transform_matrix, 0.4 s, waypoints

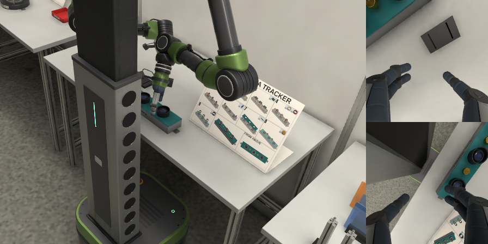R 28 -101 178, -5 12 -99, 80 60 3, 70, tips 0 -44 145, 12 43 147, -12 43 146. L 307 171 101, 0 0 -100, 59 81 0, 64, tips 0 41 145, 12 -40 147, -12 -40 146. Base. Camera -833 -1007 1123, 58 51 -63, 70 -71 8
right matrix: -0.597 0.800 -0.053 0.028 0.791 0.599 0.123 -0.101 0.130 0.031 -0.991 0.178; gripper: 0.070; thumb: 0.000 -0.044 0.145; index: 0.012 0.043 0.147; middle: -0.012 0.043 0.146
left matrix: -0.807 0.591 -0.004 0.307 0.591 0.807 -0.001 0.171 0.003 -0.003 -1.000 0.101; gripper: 0.064; thumb: 0.000 0.041 0.145; index: 0.012 -0.040 0.147; middle: -0.012 -0.040 0.146
base: 0.000 0.000 0.000

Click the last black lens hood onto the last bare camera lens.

done
